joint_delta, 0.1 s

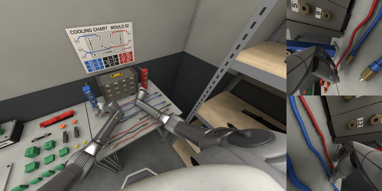R joints 32 12 -29 60 -24 -55 18, 770 -266 10, 19 -62 -76, 96 26 3, 12, tips 16 31 123, 18 71 124, 7 47 80, -11 43 72. L joints 29 3 -36 69 -34 -90 39, 662 188 31, -9 64 -77, -98 -20 -4, 0, tips 18 -40 123, 19 -61 124, 7 -48 68, -12 -47 60. Torso joints 871. Base. Camera 133 -26 710, 65 -22 -73, -32 -95 0

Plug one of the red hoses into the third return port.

R508498499483499508505499t500500500i500500500m500500500r500500500 L500500500500500500500501t501489496i502510495m500500500r500500501 B500500500
